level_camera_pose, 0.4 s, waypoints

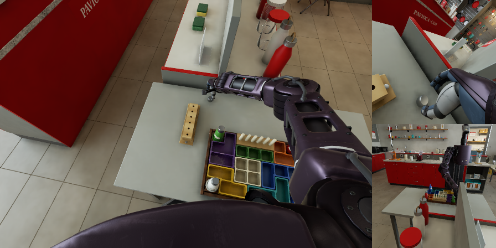R 120 650 523, 0 100 0, -15 0 99, 44, tips 13 11 105, 20 68 105, 6 68 105, -8 34 56, -18 33 50. Base. Camera 699, 0 88 48, 100 0 0
R530662381500600500485500599044t500500500i500500500m500500500r500500500l500500500 B500500500

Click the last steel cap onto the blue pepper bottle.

R530671380500600500484500599045
